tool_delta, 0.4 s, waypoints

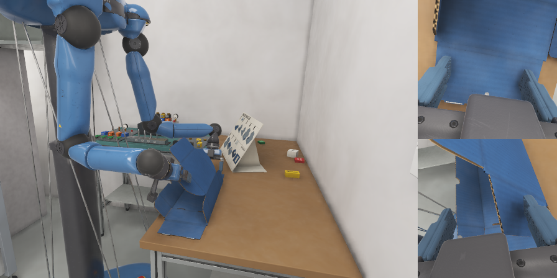R -110 363 837, 19 54 82, 98 -2 -22, 94. L 21 488 1189, -8 91 -41, -98 0 19, 94. Base. Camera 507, 1 25 97, 100 -3 0

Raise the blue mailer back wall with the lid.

R519559485500526503500 L499500503500500499500 B500500500
